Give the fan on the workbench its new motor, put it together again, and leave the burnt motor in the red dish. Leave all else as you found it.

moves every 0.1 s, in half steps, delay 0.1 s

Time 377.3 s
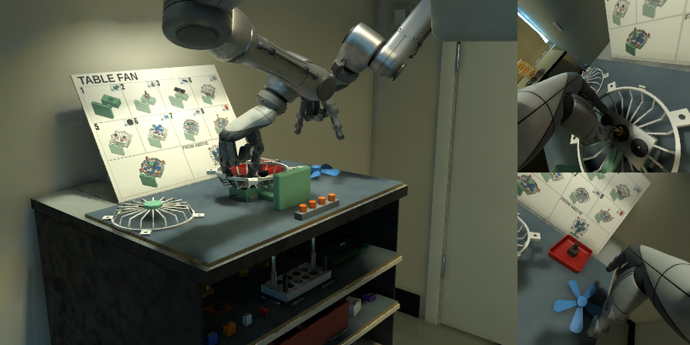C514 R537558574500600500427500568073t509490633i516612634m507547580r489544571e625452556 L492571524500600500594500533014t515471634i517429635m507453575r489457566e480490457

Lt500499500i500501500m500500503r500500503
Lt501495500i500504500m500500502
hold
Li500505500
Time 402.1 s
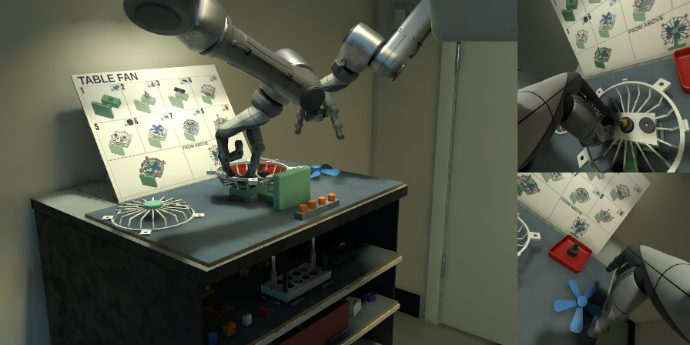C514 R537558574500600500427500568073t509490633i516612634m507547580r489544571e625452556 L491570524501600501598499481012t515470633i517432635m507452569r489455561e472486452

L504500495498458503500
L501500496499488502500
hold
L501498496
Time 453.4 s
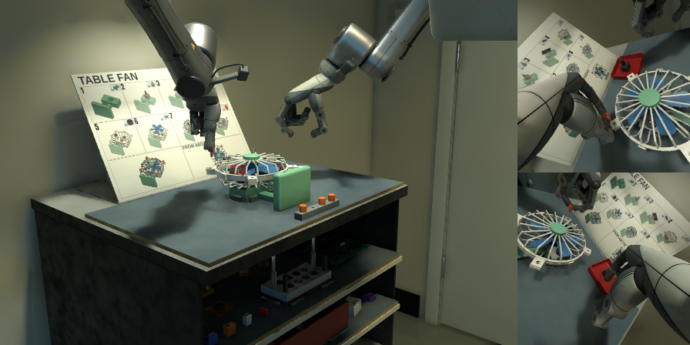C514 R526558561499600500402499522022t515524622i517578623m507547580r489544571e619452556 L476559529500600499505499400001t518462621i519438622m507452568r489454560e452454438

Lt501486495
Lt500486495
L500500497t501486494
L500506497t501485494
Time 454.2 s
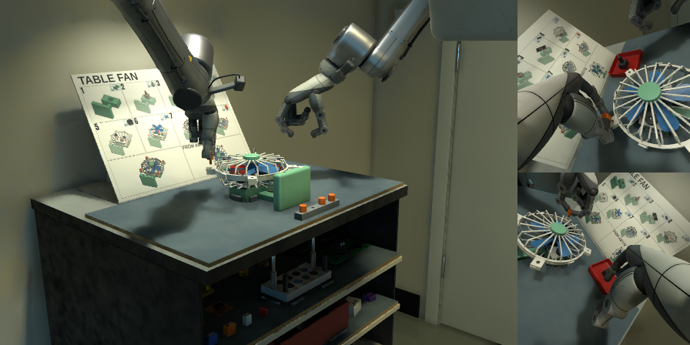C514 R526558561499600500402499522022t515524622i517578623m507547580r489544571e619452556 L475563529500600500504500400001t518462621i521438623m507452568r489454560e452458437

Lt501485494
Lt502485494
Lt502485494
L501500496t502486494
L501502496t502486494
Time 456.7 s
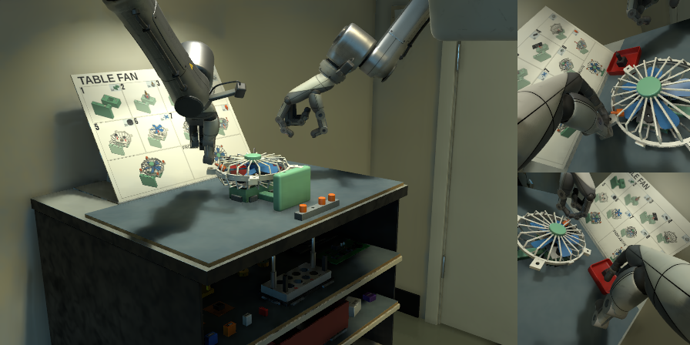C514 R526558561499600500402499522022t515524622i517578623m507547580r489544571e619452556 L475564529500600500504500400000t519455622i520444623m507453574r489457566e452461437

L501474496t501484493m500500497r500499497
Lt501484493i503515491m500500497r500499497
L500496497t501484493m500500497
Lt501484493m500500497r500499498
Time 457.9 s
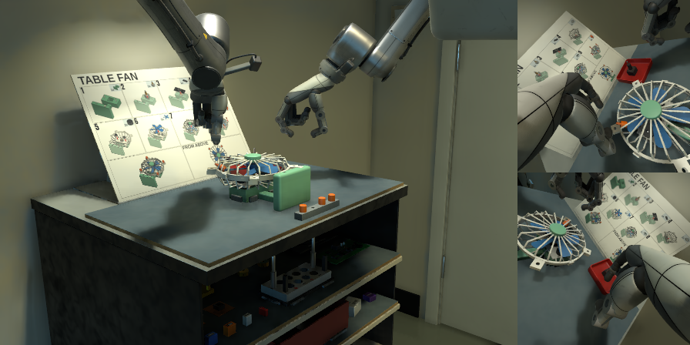C514 R526558561499600500402499522022t515524622i517578623m507547580r489544571e619452556 L479554529501600500519500402025t515477622i517421624m506452578r489458569e452452438

L571496499499436502500e546520561
L567498499499438502500e554520567
L558500500499446502500
L541500499499462502500
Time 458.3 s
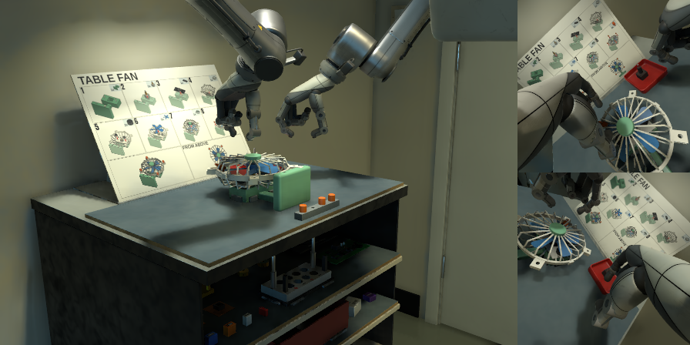C514 R527558561499600500402499522022t515524622i517578623m507547580r489544571e619452556 L494552529501600501564500423029t515481622i516418624m507453580r489456571e460454449

L521500496499482502500
L505498496499494502500
hold
hold
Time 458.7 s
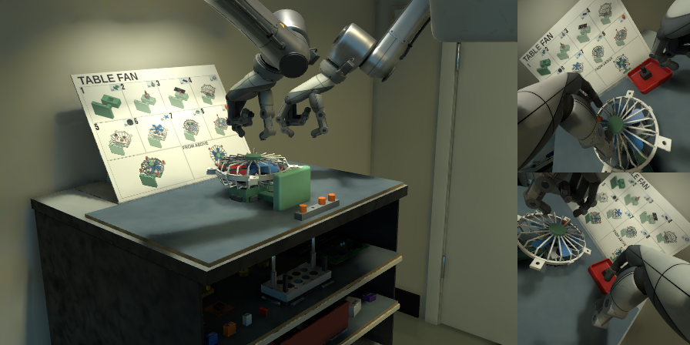C514 R526558561499600500402499522022t515524622i517578623m507547580r489544571e619452556 L498552529500600500573500432029t515481622i516418624m507453580r489456571e465456454

L501512498
L501526498
L501534496
L498534496e508526503
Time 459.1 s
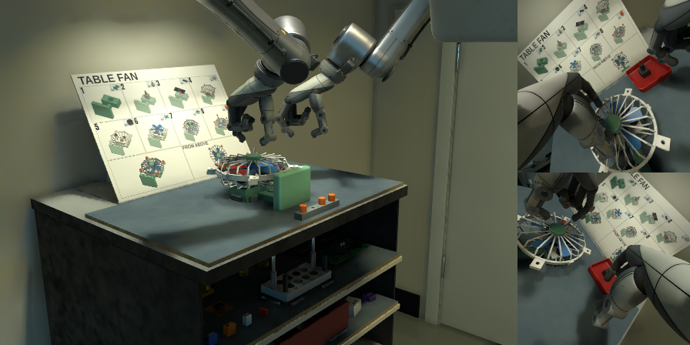C514 R527558561499600500402499522022t515524622i517578623m507547580r489544571e619452556 L498555530500600499573500432029t515481622i516418624m507453580r489456571e466459454

L498530496e508522503
L501522496e506520502
L500510497e503516500
L500502497e503504502
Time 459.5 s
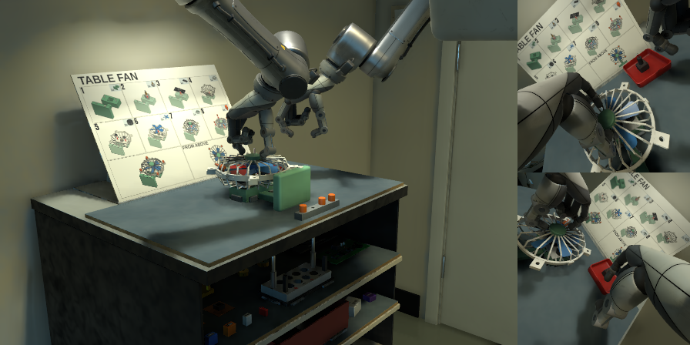C514 R527558561499600500402499522022t515524622i517578623m507547580r489544571e619452556 L498562529500600499573500432029t515481622i516418624m507453580r489456571e467463455

Le502502501
hold
Lt500498500i500502500
Lt501494500i501505500
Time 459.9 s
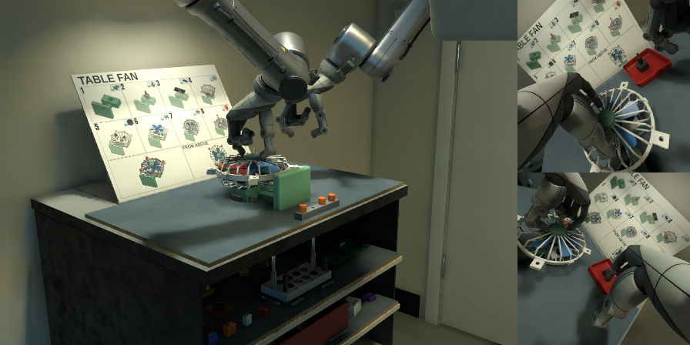C514 R527558561499600500402499522022t515524622i517578623m507547580r489544571e619452556 L498562529500600500573500432029t515481622i516418624m507453580r489456571e467464455

Lt501495500i501505500
Lt501496500i501505500
Lt501496500i501505500
Lt500496500i500505500
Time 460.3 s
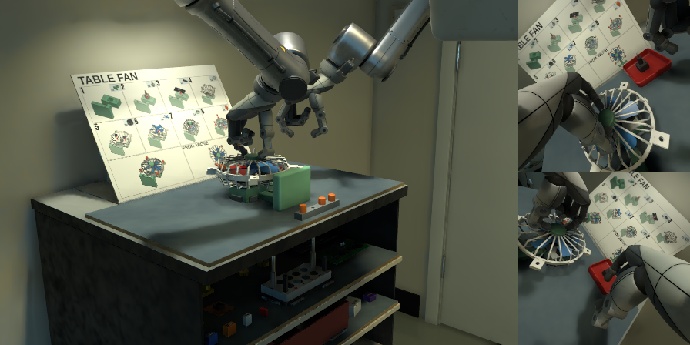C514 R527558561499600500402499522022t515524622i517578623m507547580r489544571e619452556 L498562529500600500573500432021t515475622i517424624m507453580r489456571e467464455

L501496496t501495500i500505500
Lt501495500i499500500
Lt501495500i500499500
Lt500498499i500503499
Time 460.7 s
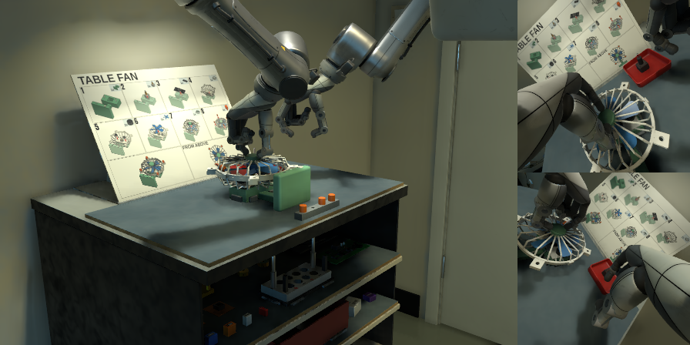C514 R527558561499600500402499522022t515524622i517578623m507547580r489544571e619452556 L498562529500600500573500432014t516470622i517427624m507453580r489456571e467463455

Lt500495499i501508498m500500498r500500498
Lt500495498i501509497m500500496r500500497
L501500498t500493498i501509497r500500497
Lt501492498i502509497m500500497r500500497
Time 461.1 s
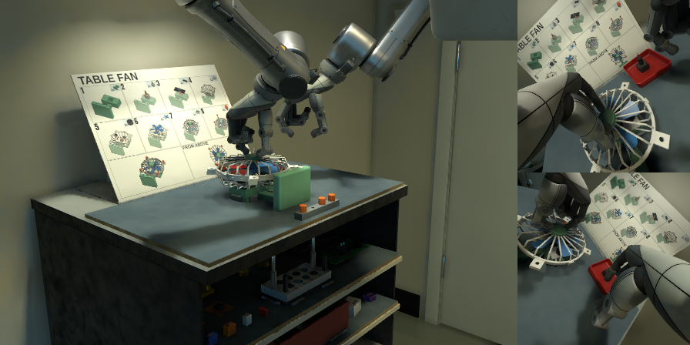C514 R527558561499600500402499522022t515524622i517578623m507547580r489544571e619452556 L498562529500600500573500432013t516470622i518429623m507452577r489456569e467463455

Lt501491497m500500497r500500497
Lt500491498i501508498m500500497r500500497
Lt500493499i500506499m500500497r500500497
Lt500494499i501505499m500500497r500499497
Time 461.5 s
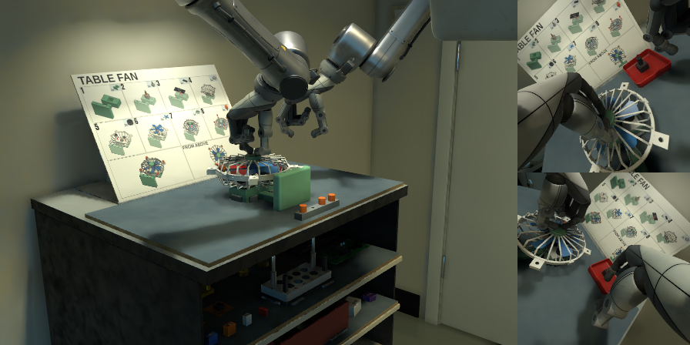C514 R527558561499600500402499522022t515524622i517578623m507547580r489544571e619452556 L498562530500600500573500432000t518461620i519439620m507452573r489456565e467464455

Lt500494499i501506499m500500497r500499497
Lt500495499
Lt498503501i499497501m500500501r500500501
Lt497515503i497484503m500501505r500501506
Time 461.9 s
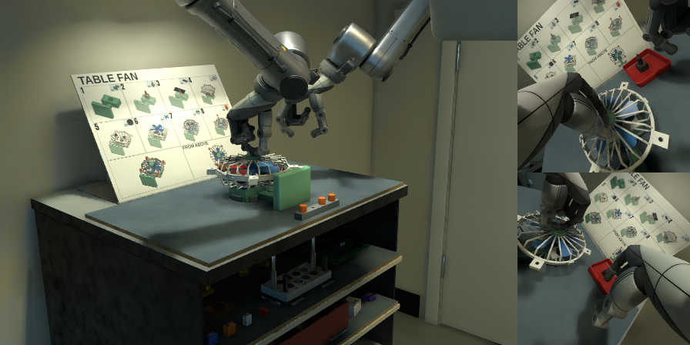C514 R527558561499600500402499522022t515524622i517578623m507547580r489544571e619452556 L498562529500600500573500432000t519456619i520443620m507453570r489455562e467464455

Lt496523503i497476504r500502507
Lt496523502i497477503r500501506
Lt497519501i498482502m499500506r500500504
Lt499507500i499495500
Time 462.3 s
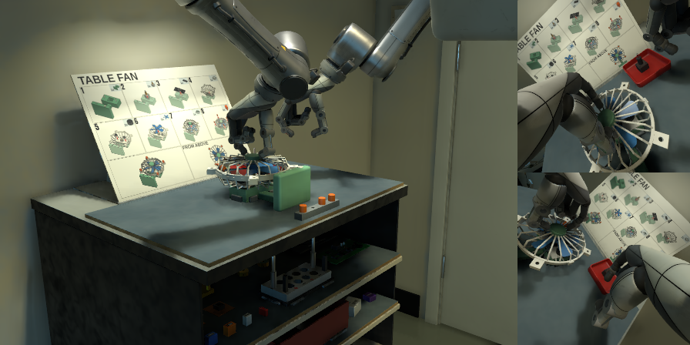C514 R527558561499600500402499522022t515524622i517578623m507547580r489544571e619452556 L498562529500600500573500432027t515479622i517419623m507454575r489457570e467464455

Lt500500501i500501500
L501496496t500497500m500499501
L501488496
L500478497
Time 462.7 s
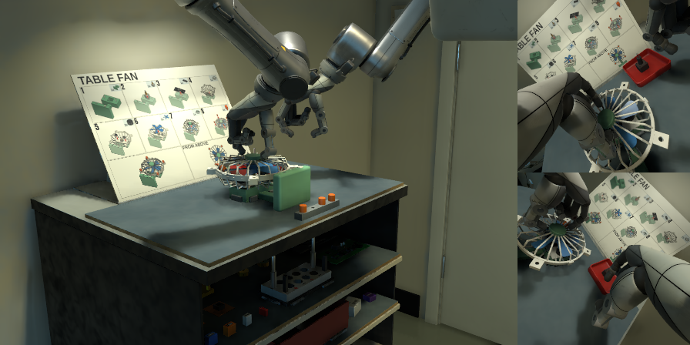C514 R527558561499600500402499522022t515524622i517578623m507547580r489544571e619452556 L498562529500600500573500432030t514481622i516417623m506453580r489457571e467464455

L500474497
L500476497
L500486497
hold
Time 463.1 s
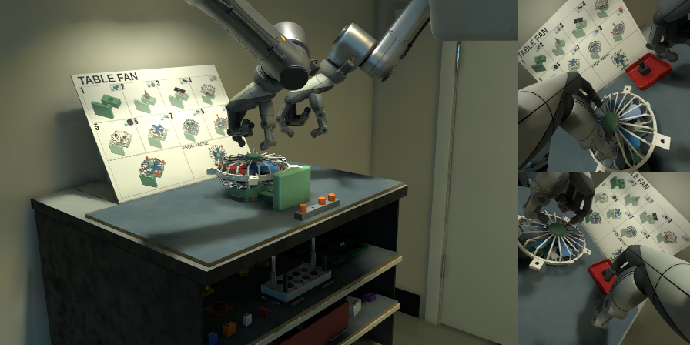C514 R527558561499600500402499522022t515524622i517578623m507547580r489544571e619452556 L498557529500600500573500432030t514481622i517418624m507453580r489457571e466461454

hold
L500510497
L500520497e508514506
L501524498
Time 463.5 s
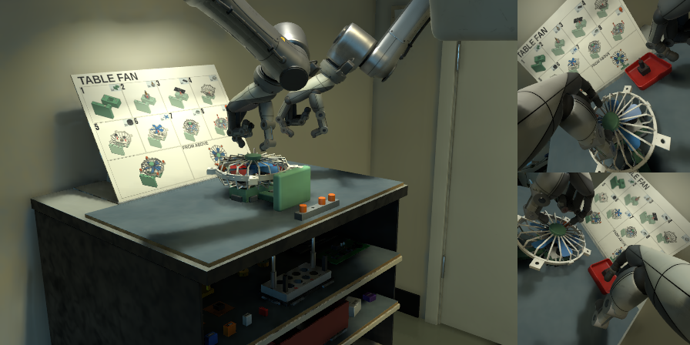C514 R527558561499600500402499522022t515524622i517578623m507547580r489544571e619452556 L498559529500600499573500432030t514481622i517418624m507453580r489457571e466461454

L501518498503500500500
L500510497
L498502496
hold
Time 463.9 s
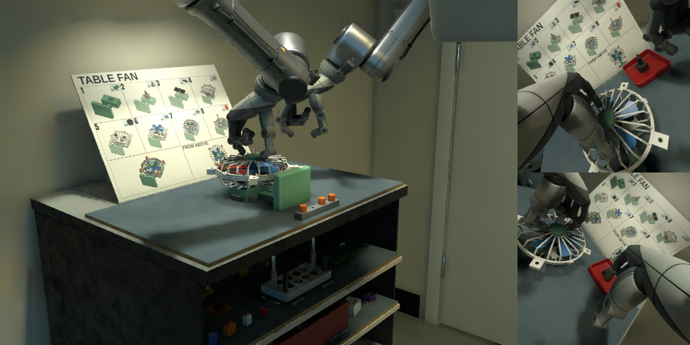C514 R527558561499600500402499522022t515524622i517578623m507547580r489544571e619452556 L498562530500600500573500432030t514481622i517418624m507453580r489457571e467464454

hold
Lt500499500i500502500
Lt501496500i501505500
hold
Li500505500
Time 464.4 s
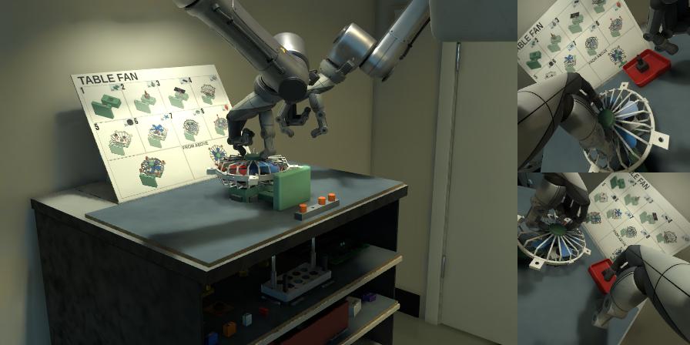C514 R527558561499600500402499522022t515524622i517578623m507547580r489544571e619452556 L498562530500600501573500432026t515479622i517421624m507453580r489457571e467464454

Lt500498500i500505500
Lt500496500i500505500
Li501505500
Lt501496500i500501500
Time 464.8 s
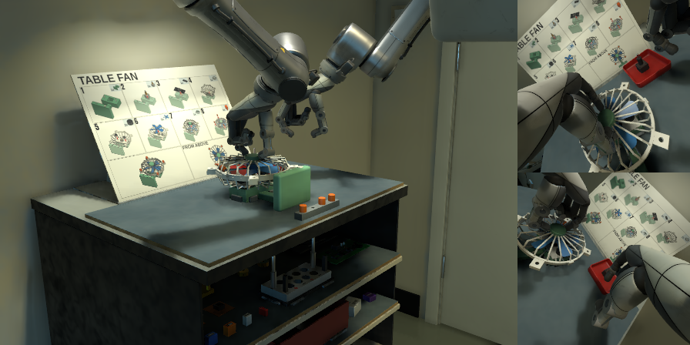C514 R527558561499600500402499522022t515524622i517578623m507547580r489544571e619452556 L498562529500600501573500432019t515475622i517426624m507453580r489457571e467464454

Lt501495500i500499500
hold
Lt500499500
Lt500497499i501506498m500500499r500500499
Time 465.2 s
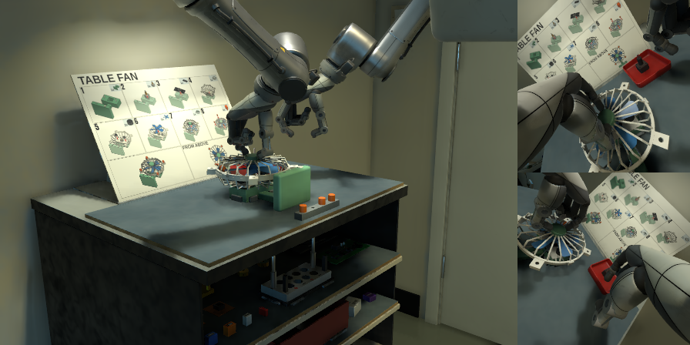C514 R527558561499600500402499522022t515524622i517578623m507547580r489544571e619452556 L498562529500600501573500432015t516471622i518426624m507453580r489457571e467464454

Lt500496499i501507498m500500497r500500497
Lt500496499m500500496
Lr500500497
Lt500495499i500504499m500500497r500499498
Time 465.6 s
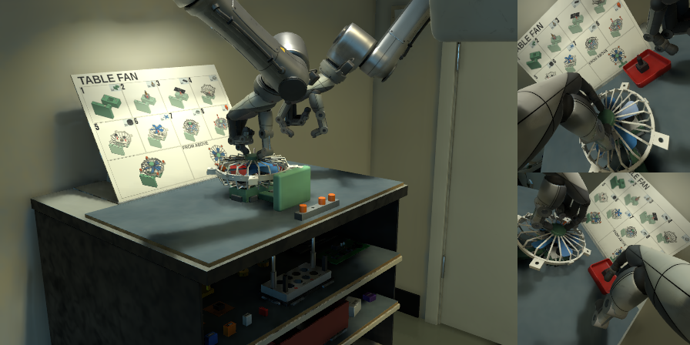C514 R527558561499600500402499522022t515524622i517578623m507547580r489544571e619452556 L498562530500600501573500432015t516471622i518428623m507453577r489457569e467464454

Lt500495499r500499498
Lt500495499i500505499
L500500497t500494499i501506499m500500498r500499498
L500492497t500493498i501507498
L501484496t500492498i501508497m500500498r500499498
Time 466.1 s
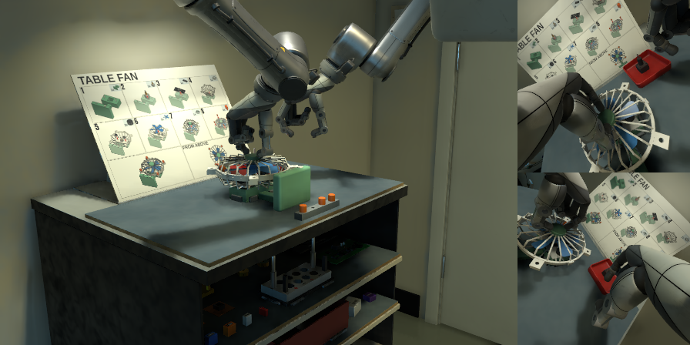C514 R527558561499600500402499522022t515524622i517578623m507547580r489544571e619452556 L498562530500600501573500432014t516471622i518429623m507453574r489455566e467464454

Lt501491498i502509497m500500498r500500498
Lt500493499i501507498m500500497r500499497
L500496497t500494498i501506498
Lt500495498m500499498
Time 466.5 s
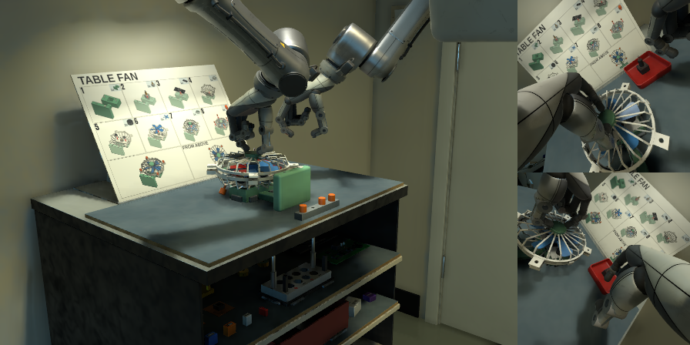C514 R527558561499600500402499522022t515524622i517578623m507547580r489544571e619452556 L498560529500600501573500432013t516470623i518429624m507453571r489455563e466463454

Lr500500499
hold
L500494497
L500490497
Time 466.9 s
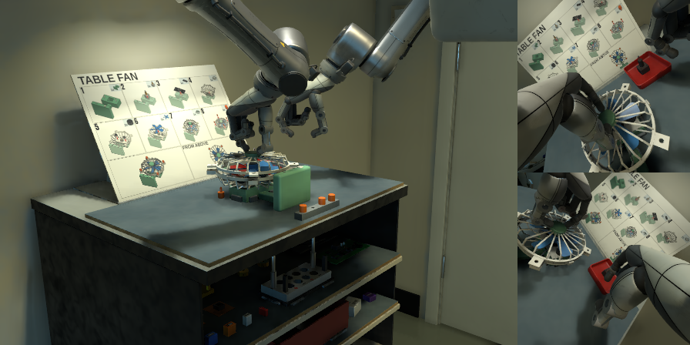C514 R527558561499600500402499522022t515524622i517578623m507547580r489544571e619452556 L498560529500600501573500432014t516471622i518429624m507452569r489454561e466462454

L500486497
L501486498
L501488498
hold
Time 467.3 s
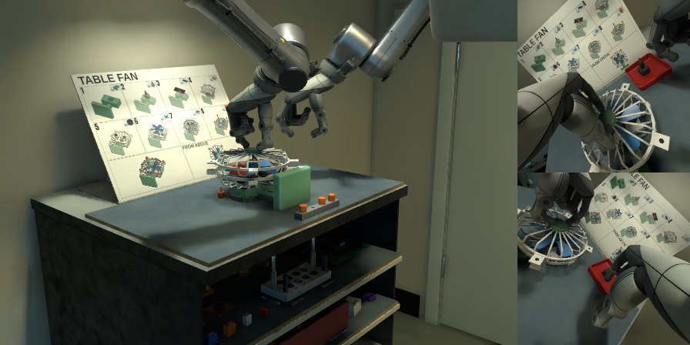C514 R527558561499600500402499522022t515524622i517578623m507547580r489544571e619452556 L498558529500600501573500432015t516471622i518429624m507452569r489454561e466461454

hold
hold
L499490494
L499482494
L500478497e502482504
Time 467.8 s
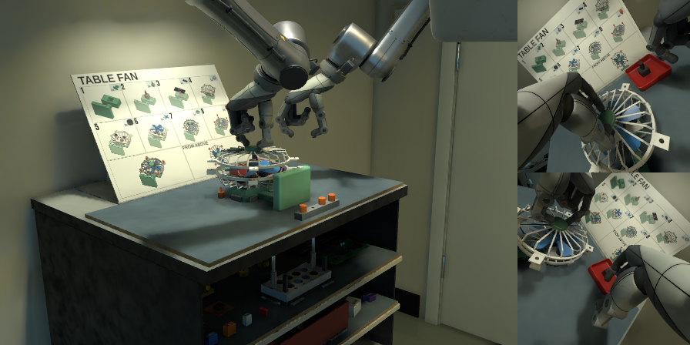C514 R527558561499600500402499522022t515524622i517578623m507547580r489544571e619452556 L498557529500600501573500432015t516471622i518429624m507452569r489454561e466460454

L500480497
L501486498
hold
hold
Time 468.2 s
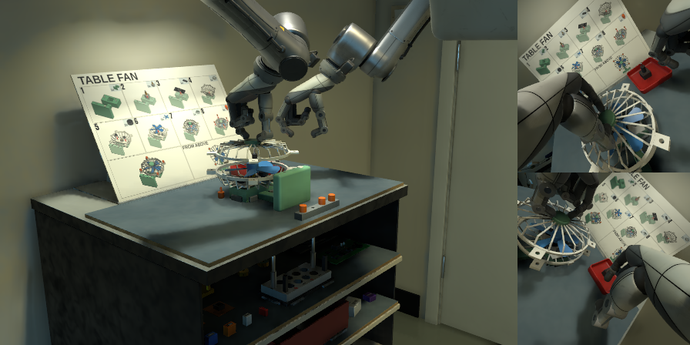C514 R527558561499600500402499522022t515524622i517578623m507547580r489544571e619452556 L498553529500600501573500432015t516471622i518429624m507452569r489454561e465457454

hold
L498510496
L498522496502500501500
L498528496
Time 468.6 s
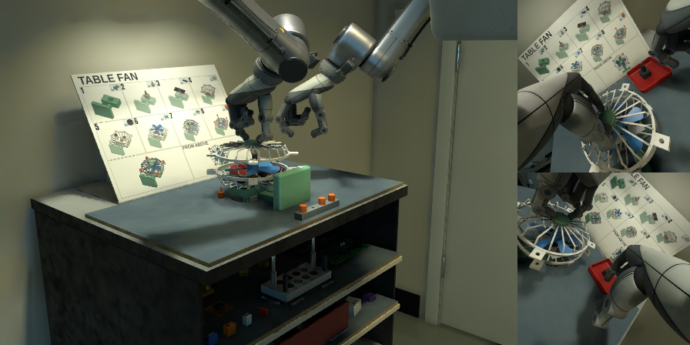C514 R527558561499600500402499522022t515524622i517578623m507547580r489544571e619452556 L498555529500600501573500432015t516471622i518429624m507452569r489454561e465458454

L497526498504500501500
L498520496
L500512497
L500506497
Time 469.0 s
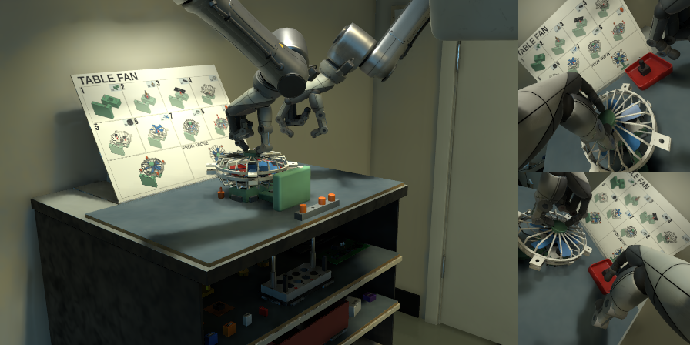C514 R526558561499600500402499522022t515524622i517578623m507547580r489544571e619452556 L498560529500600502573502432015t516471622i518429624m507452569r489454561e466463453

L500504497
L500502497
L500502497
hold
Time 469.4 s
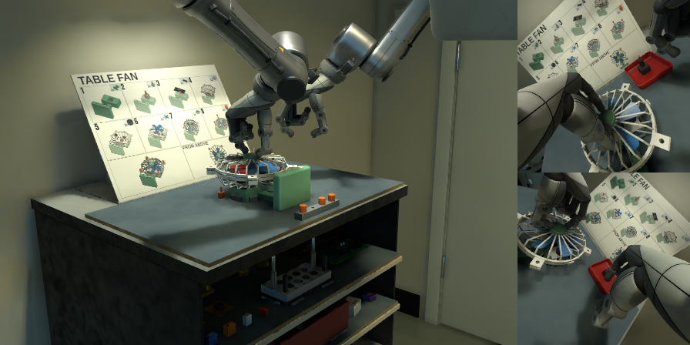C514 R527558561499600500402499522022t515524622i517578623m507547580r489544571e619452556 L497561530499600503573502432015t516471622i518429624m507452569r489454561e466464453

hold
hold
L502498497
hold
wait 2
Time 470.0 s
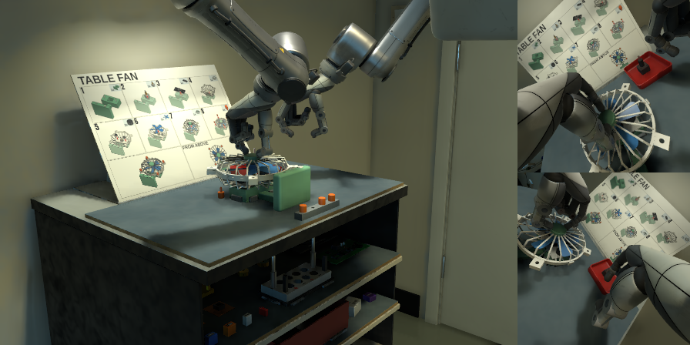C514 R527558561499600500402499522022t515524622i517578623m507547580r489544571e619452556 L498562529500600503573502432015t516471622i518429624m507452569r489454561e466465453

hold
Lt500497500i500503499
Lt500501500i500501500
L501498496500498500500i500499500
hold
Lt500502500i500497500m500500501
L500496497500502500500t500502500i500497500
L497480498500506500500t499505500i499494500m500501503r500501503e496480499
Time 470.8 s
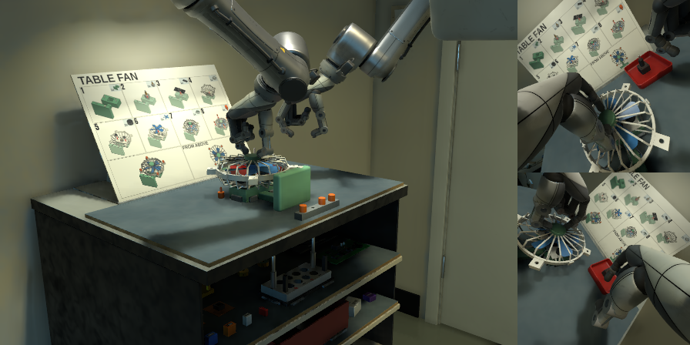C514 R527558561499600500402499522022t515524622i517578623m507547580r489544571e619452556 L498562529500600502574502433016t516472622i518428624m507452569r489454561e466465454

L490464497500514500500t499508500i499492500m500501506r500501506e486466492
L468462496500530500500i499493500m500501507r500502507e468460473
L445470496498544499500m500500506r500501506e456458456
L432482496498556499500m500500504r500501504e454466449
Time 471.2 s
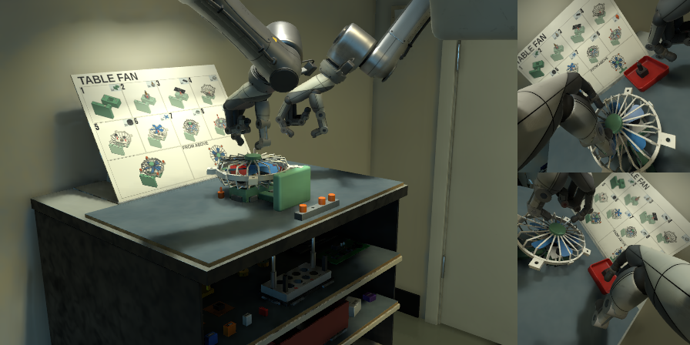C514 R527558561499600500402499522022t515524622i517578623m507547580r489544571e619452556 L495556529499600502565502424027t515480622i517419624m507453576r489455567e463458451

L431490497498562499500
L440498496498560499500
L452498496500556500500m500500501
L462504496500544500500
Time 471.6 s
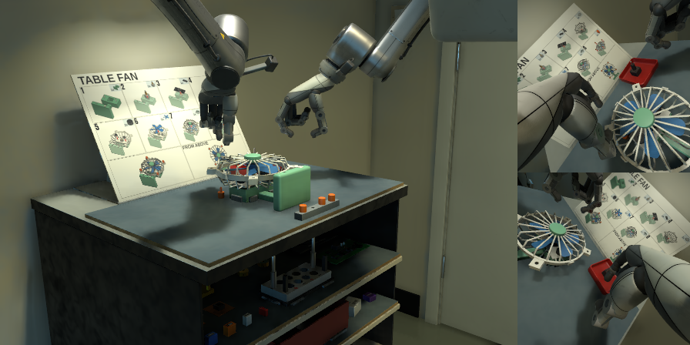C514 R526558561499600500402499522022t515524622i517578623m507547580r489544571e619452556 L482554529500600500528500404029t515481622i517418624m507453579r489456571e454452441

L472508496498530499500
L484506498498516499500
L494500498501506498500r500500501
L500498497
